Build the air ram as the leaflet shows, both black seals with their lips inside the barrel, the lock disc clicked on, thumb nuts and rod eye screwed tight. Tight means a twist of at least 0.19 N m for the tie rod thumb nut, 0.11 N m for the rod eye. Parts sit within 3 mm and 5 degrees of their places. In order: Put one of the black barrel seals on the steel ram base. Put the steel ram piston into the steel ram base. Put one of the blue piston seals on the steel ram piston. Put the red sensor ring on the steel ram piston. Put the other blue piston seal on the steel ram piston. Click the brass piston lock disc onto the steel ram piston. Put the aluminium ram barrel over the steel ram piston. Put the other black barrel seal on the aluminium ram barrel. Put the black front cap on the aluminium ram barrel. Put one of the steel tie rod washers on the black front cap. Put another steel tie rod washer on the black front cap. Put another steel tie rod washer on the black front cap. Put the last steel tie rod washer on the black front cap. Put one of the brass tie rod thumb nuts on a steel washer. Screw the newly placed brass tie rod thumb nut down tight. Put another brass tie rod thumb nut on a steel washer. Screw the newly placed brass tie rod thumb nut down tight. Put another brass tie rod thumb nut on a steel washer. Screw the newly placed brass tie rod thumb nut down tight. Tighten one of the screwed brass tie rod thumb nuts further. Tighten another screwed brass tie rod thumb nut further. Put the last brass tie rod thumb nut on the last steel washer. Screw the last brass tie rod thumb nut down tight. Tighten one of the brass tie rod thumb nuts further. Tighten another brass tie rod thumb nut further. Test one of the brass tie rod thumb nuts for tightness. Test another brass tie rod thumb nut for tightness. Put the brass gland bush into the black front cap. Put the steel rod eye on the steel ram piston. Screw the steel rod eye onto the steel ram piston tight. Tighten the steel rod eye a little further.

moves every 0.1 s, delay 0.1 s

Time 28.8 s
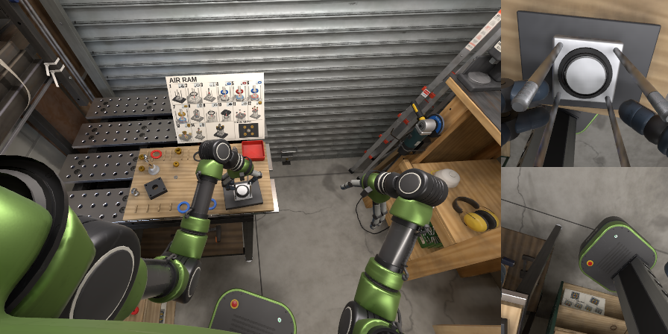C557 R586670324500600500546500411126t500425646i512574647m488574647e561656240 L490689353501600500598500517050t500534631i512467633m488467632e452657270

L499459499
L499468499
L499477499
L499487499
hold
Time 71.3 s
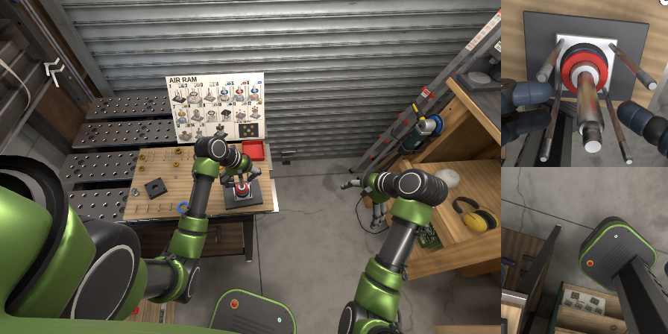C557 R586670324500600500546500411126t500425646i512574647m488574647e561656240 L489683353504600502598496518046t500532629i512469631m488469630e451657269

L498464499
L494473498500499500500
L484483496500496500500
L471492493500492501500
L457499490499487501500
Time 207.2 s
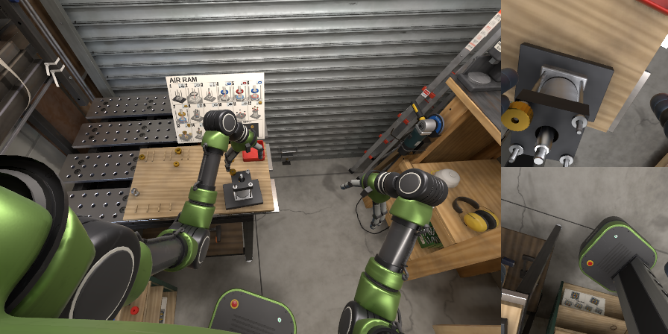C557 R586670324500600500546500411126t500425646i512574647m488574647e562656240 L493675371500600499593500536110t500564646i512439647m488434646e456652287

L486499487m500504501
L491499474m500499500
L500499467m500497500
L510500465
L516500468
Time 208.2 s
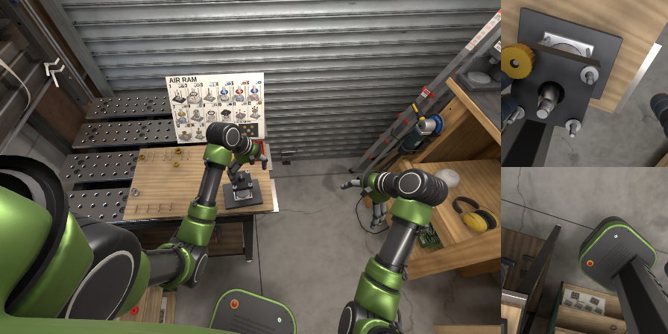C557 R586670324500600500546500411126t500425646i512574647m488574647e561656240 L496675359500600500593501536110t500564646i512435646m488438647e455655278

L494499519i500504501
L493499520i500508501
L493499519i500510502
L495499520i500510502
L497498521
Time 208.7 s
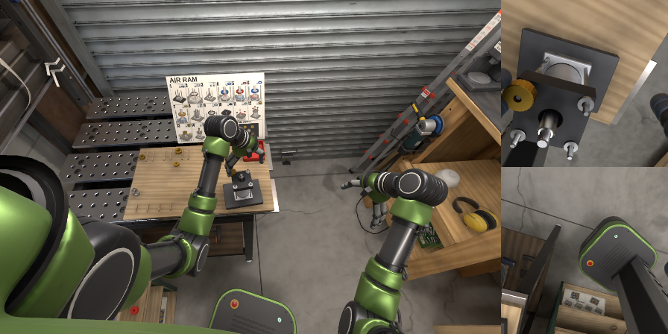C557 R586670324500600500546500411126t500425646i512574647m488574647e562656240 L494676366500600499593501536112t500564646i512437646m488431646e456654283

L497498519i500499500m500509502
L495499513m500511502
L490499500m500511502
L486499487m500503501
L491499474i500499500m500498500
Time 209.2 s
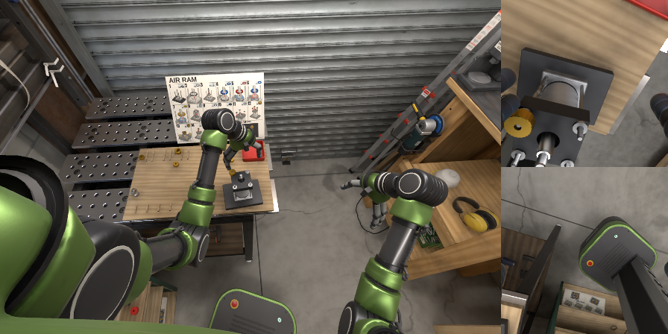C557 R586670323500600500546500411126t500425646i512574647m488574647e561656239 L491675371500600499593500536107t500564646i512438647m488440647e456652288

L499499469
L504499476
hold
hold
hold
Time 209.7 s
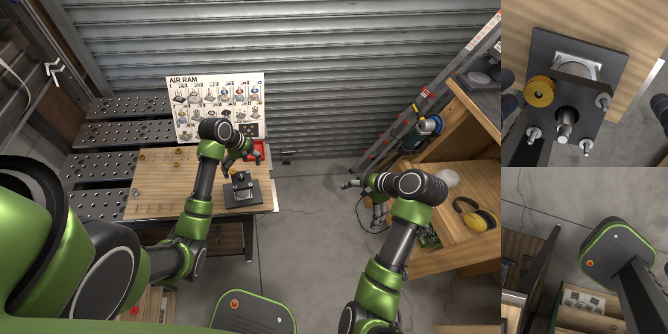C557 R586670324500600500546500411126t500425646i512574647m488574647e561656240 L491675363500600500594500535109t500564646i512437647m488438647e454654281

L499500499
hold
L503499492
L509499483
L515500481
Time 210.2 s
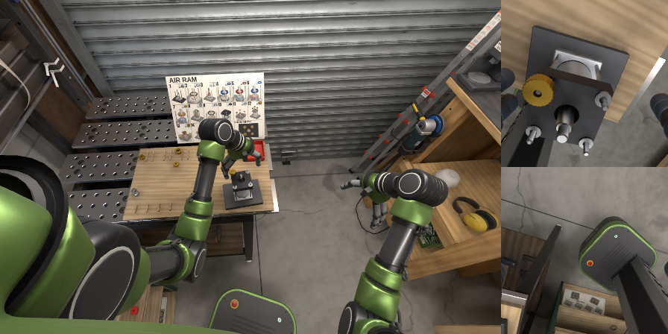C557 R586670324500600500546500411126t500425646i512574647m488574647e561656239 L491675362500600500593500536109t500564646i512437647m488438647e454655280

L518500488
L514500500
L505499509
L497499515
L494499518
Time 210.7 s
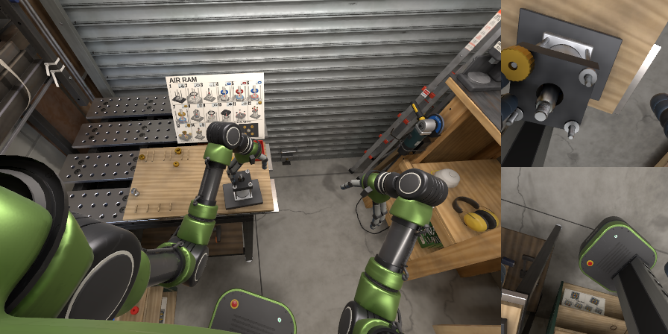C557 R586670324500600500546500411126t500425646i512574647m488574647e561656240 L496676360500600499593501536112t500564646i512432646m488438647e455655279

L494499520i500507502
L493499519i500510503
L494499519i500511503
L496498521i500509502
L497498520i500501500m500509502
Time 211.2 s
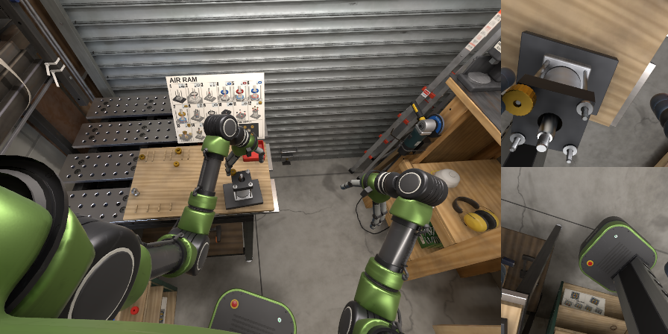C557 R586670324500600500546500411126t500425646i512574647m488574647e562656240 L494676368500600499593500536112t500564646i512439647m488429645e456653284

L496498517i500498499m500511503
L493499507i500497499m500512503
L487499494
L488499480m500500499
L496499470i500499500m500497499
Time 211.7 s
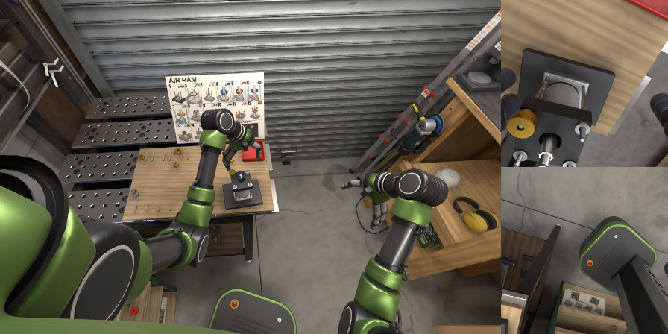C557 R586670323500600500546500411126t500425646i512574647m488574647e561656239 L490676371500600499593500536107t500564646i512438647m488441648e456652287

L506499465
L513499465
L517500473
L519500487
L514500500
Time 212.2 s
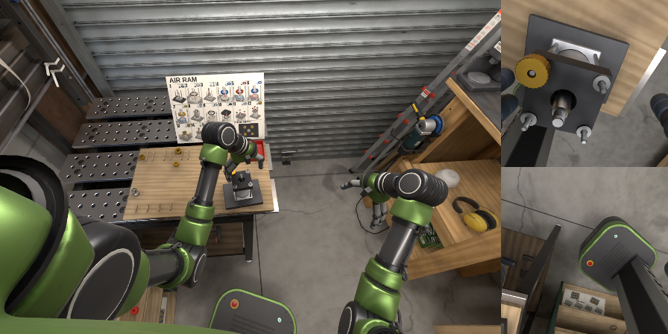C557 R586670324500600500546500411126t500425646i512574647m488574647e561656240 L494675359500600500593500535109t500564646i512437647m488438647e454655278

L504499509
L497499514
L494499518i500504501
L494499520i500507502
L493499520i500510502
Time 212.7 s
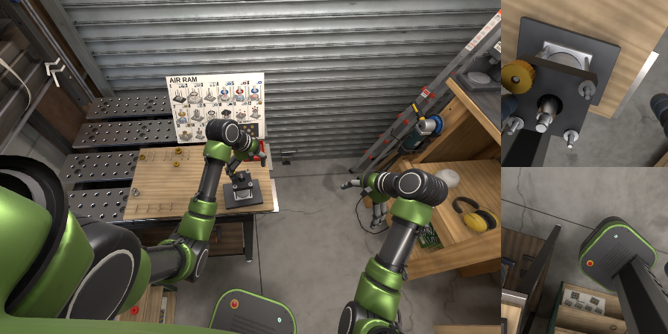C557 R586670324500600500546500411126t500425646i512574647m488574647e562656240 L495676363500600499593500536113t500564646i512430645m488438647e456654281

L494499519i500512502
L496498521i500509501
L497498520i500501500m500509502
L496498517i500497500m500512503
L492498508i500496500m500512504
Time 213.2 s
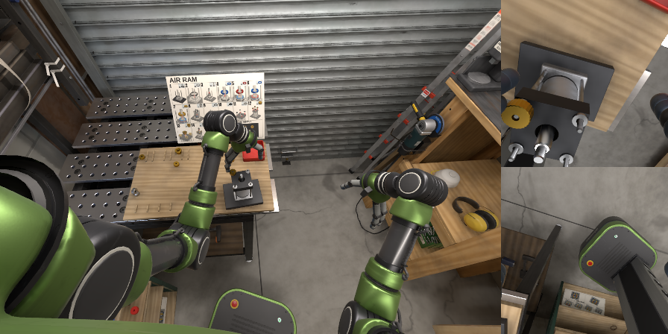C557 R586670324500600500546500411126t500425646i512574647m488574647e562656240 L493676371500600499593500536110t500564646i512440647m488432645e456652287

L487497495m500507502
L486492485m500499500
L491486480
L497481482m500497499
L501481486
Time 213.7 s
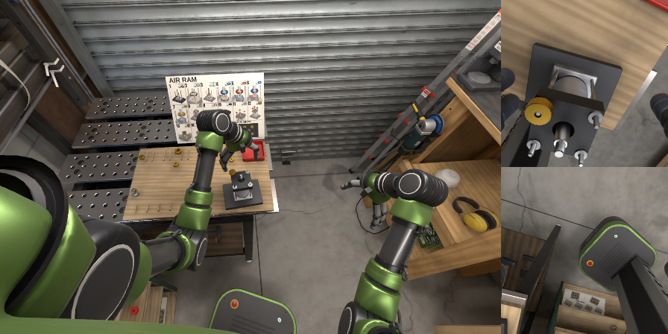C557 R586670324500600500546500411126t500425646i512574647m488574647e561656239 L489672368500600500594500535109t500564646i512437647m488439647e455653286

L503484491
L503489494m500499500
hold
L500497497
hold
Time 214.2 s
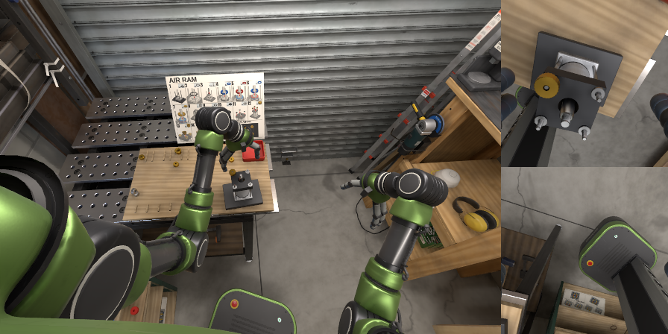C557 R586670324500600500546500411126t500425646i512574647m488574647e561656239 L490667365500600500593500535109t500564646i512437647m488437647e455653285

hold
hold
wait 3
L500499500
hold
hold
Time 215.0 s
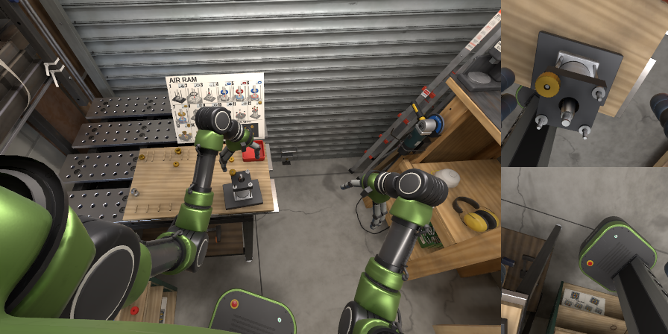C557 R586670324500600500546500411126t500425646i512574647m488574647e561656240 L490667365500600500594500535110t500564646i512437647m488437647e455653285

hold
L497500506500499500500t500497500i500504500m500504500
L493501514500497500500t500489500i500511500m500512500
L488508528500492500500t500489500i500511500m500512500
L485517539500488500500t500489500i500511500m500512500
L482528548501483500500t500489500i500511500m500512500
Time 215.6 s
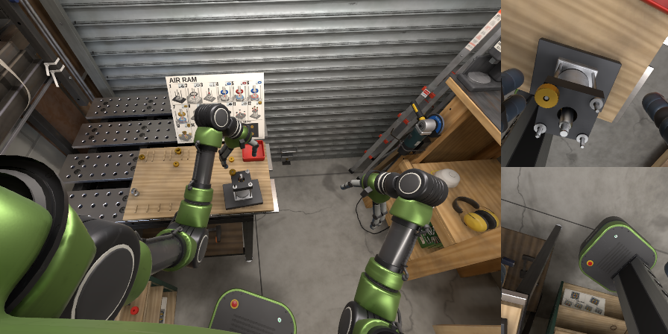C557 R586670324500600500546500411126t500425646i512574647m488574647e561656240 L488668370500600499592500539092t500555646i512446647m488446647e455652288

L480535551501480500500t500489500i500512500m500512500
L480542549501479500500t500489500i500512500m500512500
L482545545501479500500t500489500i500512500m500512500
L486546535501482501500t500488500i500512500m500512500
L490543525501485501500t500488500i500512500m500511500
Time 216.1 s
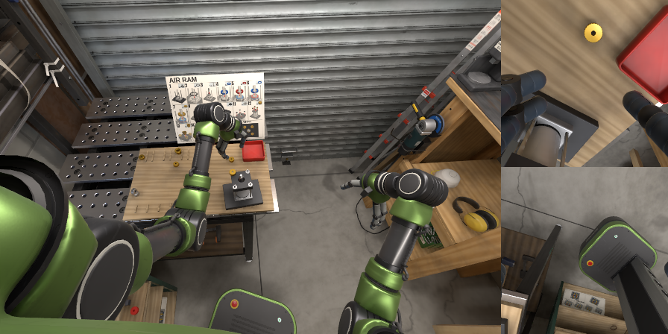C557 R586670324500600500546500411126t500425646i512574647m488574647e561656239 L481683391500600499578501562058t500539646i512463647m488464647e454648297

L494535514502490500500t500496499i500504499m500503499
L497525506502493500500t500487497i500510498m500510498
L499514501t500495499i500503500m500503500
L500506499t500488497i500509498m500508498
Lt500503501i500499501m500499501
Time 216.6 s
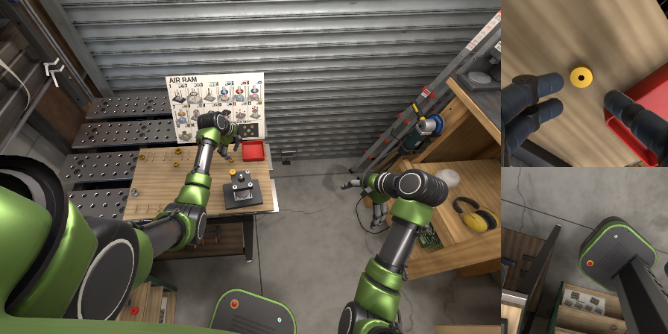C557 R586670323500600500546500411126t500425646i512574647m488574647e561656239 L478697398500600499567500574030t500523644i512476646m488476646e454647299

L500500499m500498501
hold
hold
L499508498
L499517498
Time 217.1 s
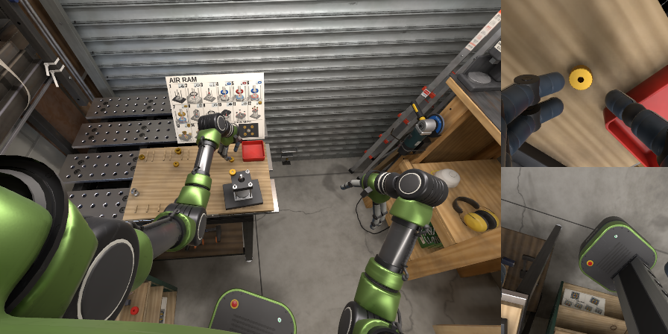C557 R586670324500600500546500411126t500425646i512574647m488574647e561656239 L478698398500600500567500574033t500526645i512476647m488476647e454647299

L499522497
L500520498
L500516499
L500511499
L500506499
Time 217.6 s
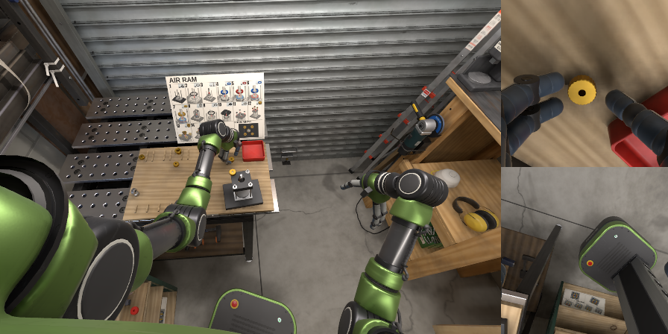C557 R586670324500600500546500411126t500425646i512574647m488574647e561656239 L478706398500600500567500574033t500526645i512476647m488476647e454647299

hold
hold
hold
Lt500497500i500504500m500504500
Lt500496500i500505500m500505500
Lt500496500i500505500m500505500
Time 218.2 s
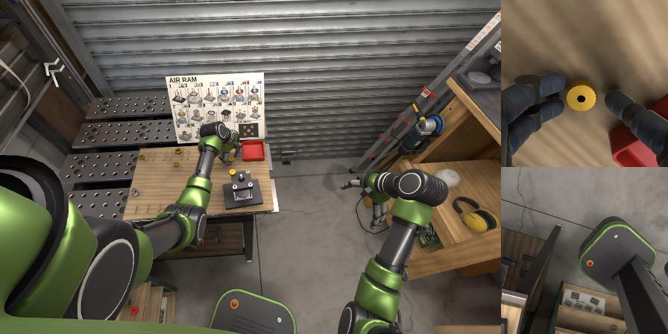C557 R586670324500600500546500411126t500425646i512574647m488574647e561656239 L478708398500600500567500574030t500524645i512477647m488477647e454647299

Lt500496500i500505500m500505500
Lt500496500i500505500m500505500
Lt500496500i500505500m500505500
Lt500496500i500506500m500505500
Lt500501500i500501500m500501500
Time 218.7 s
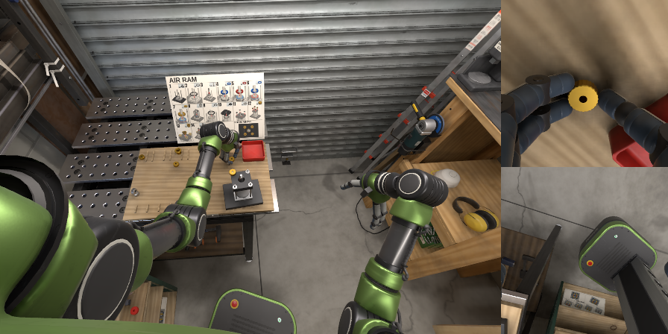C557 R586670324500600500546500411126t500425646i512574647m488574647e561656239 L478708398500600500567500574018t500519645i512484647m488484647e454647299

Lt500497499i500503499m500502499
Lt500493498i500505498m500505498
Lt500491496i500506497m500506497
Lt500492497i500506497m500506498
L499498499t500492497i500507497m500507498
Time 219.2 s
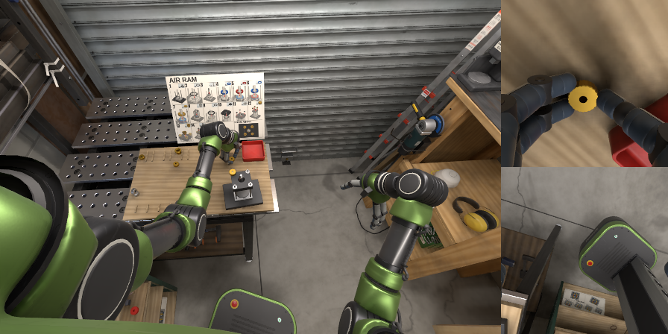C557 R586670324500600500546500411126t500425646i512574647m488574647e561656239 L478708398500600500567500574015t500518645i512485647m488485646e454647299

L499494499
L500489498
L501477496500504500500
L503467493500509500500
L506459487500515500500
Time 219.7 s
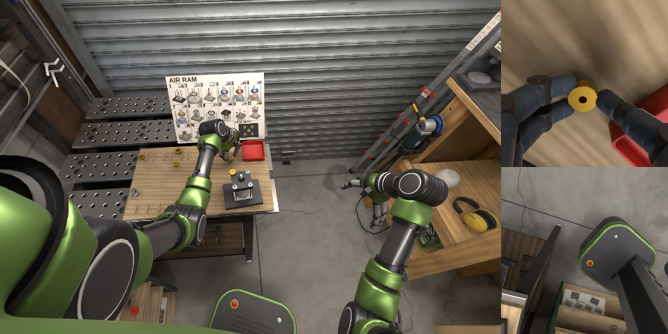C557 R586670323500600500546500411126t500425646i512574647m488574647e561656239 L478703397500600500569500572015t500517645i512485646m488485647e454647298

L510458481500519500500
L513460475500522500500
L514464473500522500500
L514469471499523500500
L514472470499522500500
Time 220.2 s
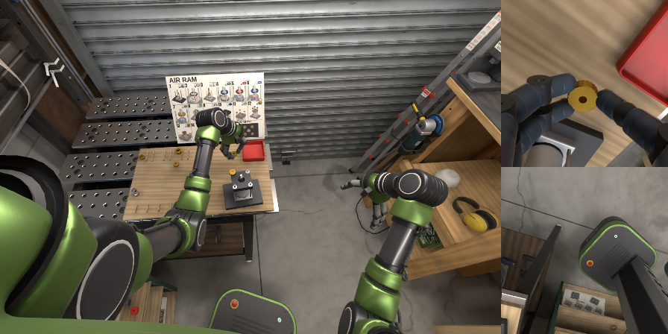C557 R586670324500600500546500411126t500425646i512574647m488574647e561656239 L482686389500600501587500550015t500517645i512485646m488485647e454649296

L515474469499523500500
L516475468499523500500
L517477466499523500500
L518478464499522499500
L519480463499521499500
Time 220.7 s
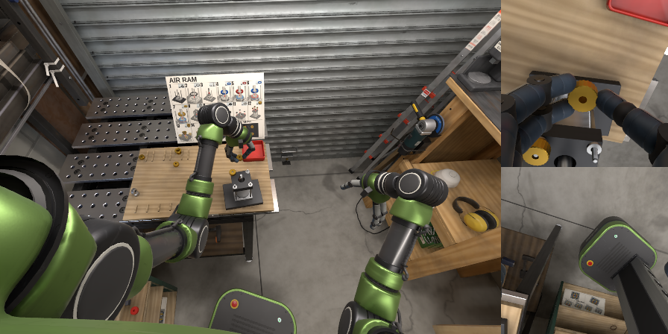C557 R586670324500600500546500411126t500425646i512574647m488574647e561656239 L489676375500600501598500518015t500517645i512485646m488485647e455650293

L519482463499519500500
L515489469499514500500
L511495477500509500500
L506499487500505500500
hold
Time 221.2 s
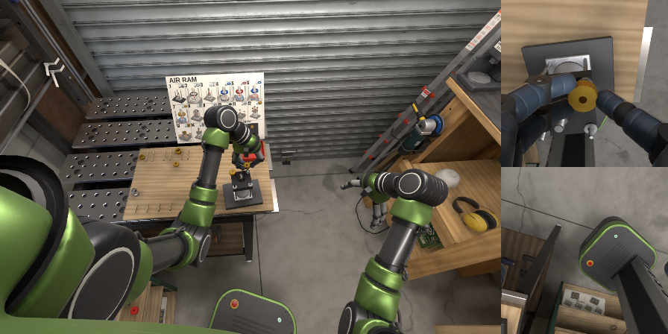C557 R586670324500600500546500411126t500425646i512574647m488574647e561656240 L496670363500600501600500496015t500517645i512485646m488485647e457652288

L500500498499501500500
hold
hold
hold
hold
L499501499498499501500
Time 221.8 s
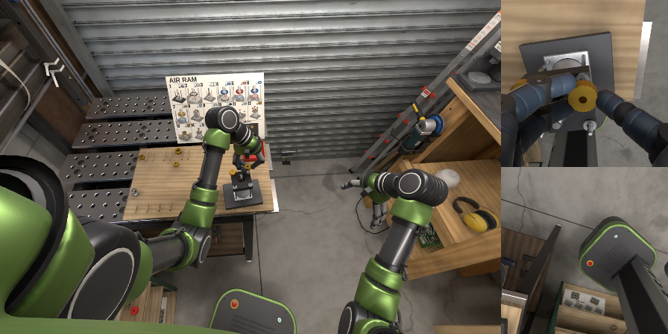C557 R586670324500600500546500411126t500425646i512574647m488574647e561656239 L496671362500600500600500494015t500517645i512485646m488485647e457652288

L499503499
L499505499
L500505499499500500500
L500505499
L500505499
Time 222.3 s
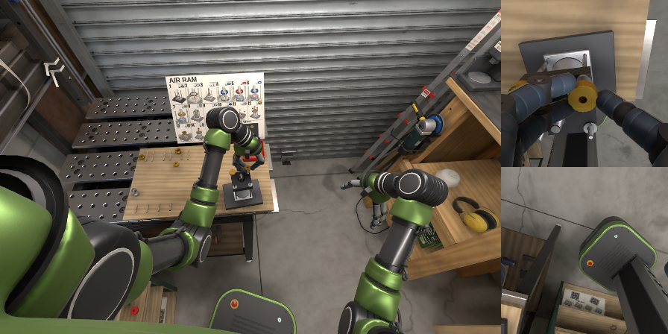C557 R586670324500600500546500411126t500425646i512574647m488574647e561656239 L496673362499600498600501495015t500517645i512485646m488485647e457652288

L499505498
L499505498
L499505499
L500504499
hold
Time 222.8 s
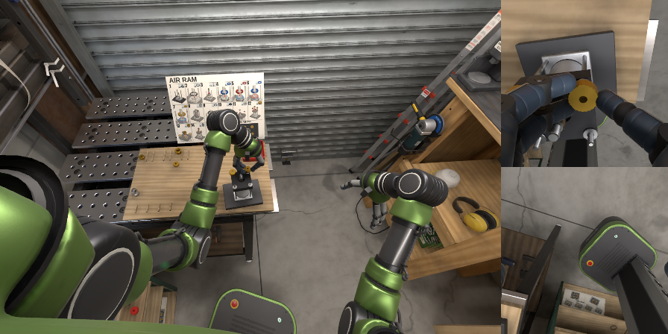C557 R586670324500600500546500411126t500425646i512574647m488574647e561656239 L496675362499600498600501495015t500517645i512485646m488486646e457652287

L499499499
hold
hold
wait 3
R492495502500498500500t500506500i500494500m500494500 Lt500496499i500504499m500504498
R483491505500495500500t500508501i500497501m500497501 L500499498t500499500i500501500m500501500
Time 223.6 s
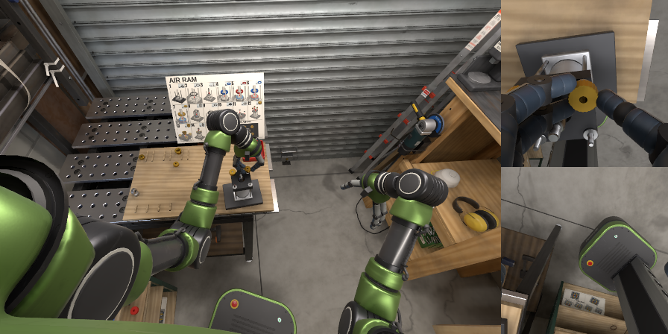C557 R586670324500600500546500411126t500425646i512573647m488573647e561656240 L496675362499600498600501495015t500518645i512485646m488486646e457652287

R468488511500489500500t500511504i500492503m500492503 L500495498t500501500i500499500m500499500
R455489515500485500500t500503499i500496499m500496499 L499490498t500502500i500497500m500497500
R448490518500481500500i500498499m500498499 L493485497500498500500t500503500i500497500m500496500
R445492519500480500500i500500498m500500498 L485483494501494500500t500505500i500495500m500493500
R447494518500478501500t500501499i500500499m500500499 L470484489501488500500t500503500
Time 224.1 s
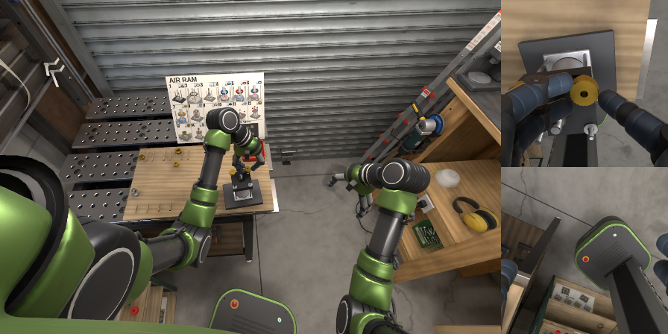C557 R572667329500600500560499420114t500434646i512565648m488565648e560655244 L495672362499600498600501495021t500520645i512482647m488483647e457652288

R448495517500478501500t500512503i500491502m500491502 L457486484500483500500
R451496516501478501500t500502500i500497500m500497500 L450489482500480500500i500498500
R452497516501478500500t500507501i500495501m500495501 L449492481500478500500t500501500
R454498516500478501500t500496499i500502499m500502499 L451494482500477500500
R455498516500478501500t500496499 L453495483500476500500
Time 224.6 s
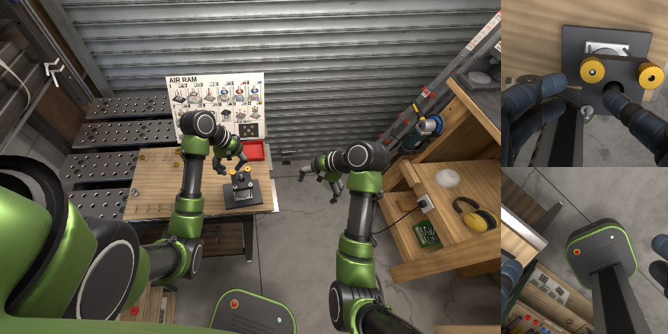C557 R551665337501600500582499443104t500440647i512561648m488561648e557653253 L479667356500600498598500519029t500523645i512478647m488477647e452655280

R456498515500478501500 L455496484500476501500
R456498515500478500500 L456497484501476501500
R456499515500478500500 L457498484501476501500
R455499515501478501500 L457498483500476501500
R454499515501478501500 L457499483500477501500
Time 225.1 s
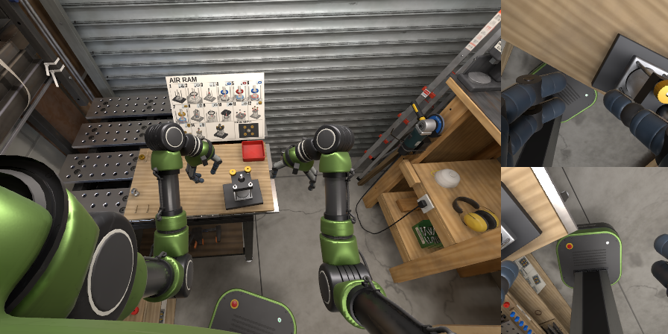C557 R531664344501600499596499473109t500436646i512563647m488563647e552649263 L459665350501600499585500553030t500524645i512477647m488477647e448657268

R453499516500478501500 L457499484500477501500
R452500517500478501500 L456500483501477501500
R451501517500478501500 L455500483500476501500
R449502518500478501500 L453501482500476501500
R447502518501479500500 L451501482500476501500
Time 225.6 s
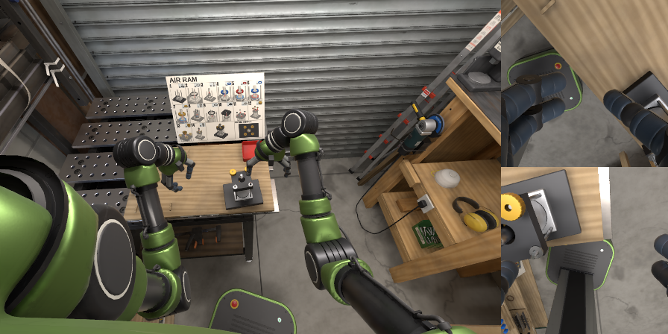C557 R511665352500600499600500506110t500436646i512563647m488563647e544642275 L440665343501600500561500579030t500524645i512477647m488477647e448658260

R449503517501482500500 L450503481500478501500
R455505515501485500500 L453505482500481501500
R466506511500489501500 L463507485500486501500
R478506507500492501500 L475508489500490502500
R489504502 L487505494
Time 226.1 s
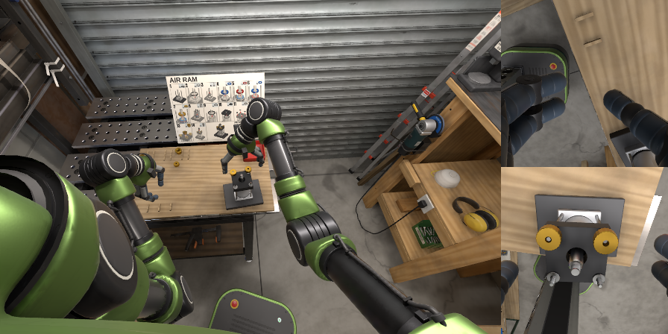C557 R490667360501600499595499532110t500436646i512563647m488563647e534631286 L420667336501600500534500594030t500524645i512477647m488477647e449658256

R497502500
L500500498
hold
hold
hold
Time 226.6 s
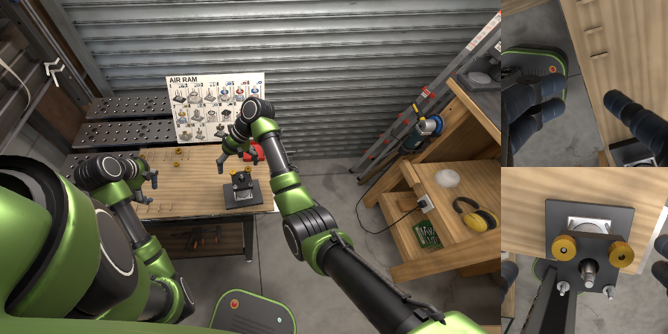C557 R487668361500600499593500536110t500436646i512563647m488563647e532629287 L416669335499600500530500595030t500524645i512477647m488477647e450658255

hold
hold
R502499499 L502499498
hold
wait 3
R500508497501500500500
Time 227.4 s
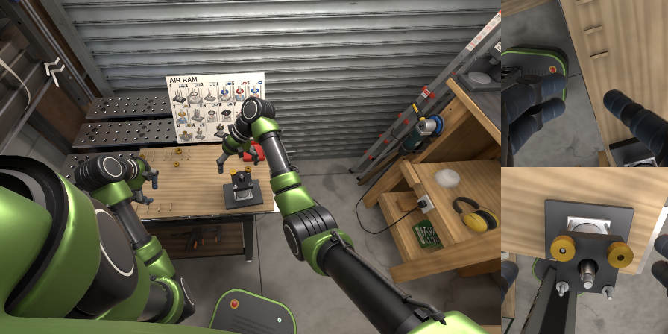C557 R488668361500600499593500535110t500436646i512563647m488563647e532629287 L416669335499600500530500595030t500524645i512477647m488477647e450658255

R500516496
R500520496
R500517498
R495511505
R490505511
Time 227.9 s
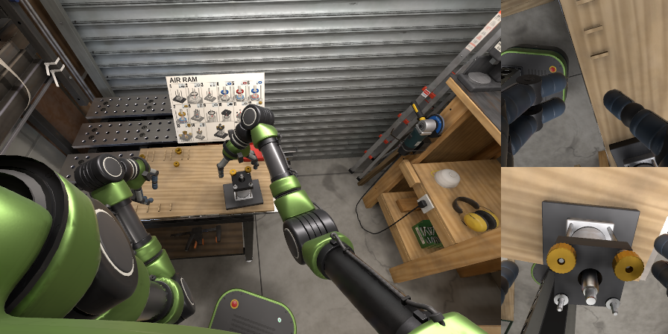C557 R487675361500600500593500535110t500436646i512563647m488563647e532631286 L416669335499600500530500595030t500524645i512477647m488477647e450658255

R485500509
R485499501
R492499491
R500499484
R505499480
